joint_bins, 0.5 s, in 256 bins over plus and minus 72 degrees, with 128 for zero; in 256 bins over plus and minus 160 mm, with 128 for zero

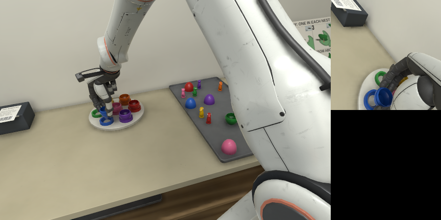R joints 2 36 93 10 18 -23, 772 11 74, -1 0 -100, 100 7 -1, 41, tips 22 34 177, 33 96 178, 9 98 178, -14 61 80, -31 59 72. Torso joints 494. Base. Camera 42 215 521, 70 -47 -55, -59 -81 -6

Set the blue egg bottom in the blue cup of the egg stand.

127 132 129 136 122 122 49 128 128 128 128 128 128 128 128 128 128 128 128 128 128 128 128 128 128 128
